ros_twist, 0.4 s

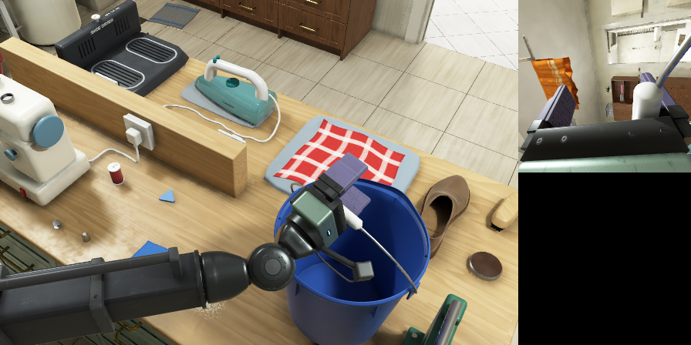R 538 601 426, 26 92 30, 8 29 -95, 94. Camera 688 106 995, -37 56 -74, 84 55 0

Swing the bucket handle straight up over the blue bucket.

twist: {linear: {x: 0.012, y: 0.037, z: 0.010}, angular: {x: 0.06, y: -0.01, z: 0.00}}
gripper: {position: 0.094}
